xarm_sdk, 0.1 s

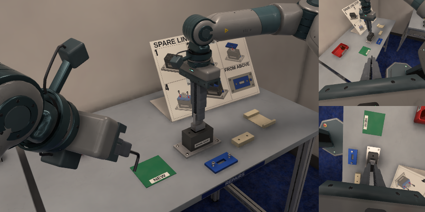R 537 -291 116, 0 0 -100, 95 -32 0, 12. L 437 105 284, 18 -68 -71, -97 -26 0, 4. Base. Camera 122 359 586, 57 -65 -49, -77 -64 -5
right.set_servo_cartesian([537.3, -290.6, 116.0, -179.9, 0.1, 71.4])
right.set_gripper_position(77)
left.set_servo_cartesian([437.0, 104.9, 283.8, 179.7, -44.8, -75.0])
left.set_gripper_position(26)
base.move(0.0, 0.0, 0.0)

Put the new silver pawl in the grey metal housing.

right.set_servo_cartesian([538.7, -289.8, 113.5, -179.9, 0.1, 71.4])
right.set_gripper_position(0)
left.set_servo_cartesian([436.9, 104.7, 284.0, 179.8, -44.8, -75.0])
left.set_gripper_position(0)
base.move(-0.1, 0.0, 0.0)
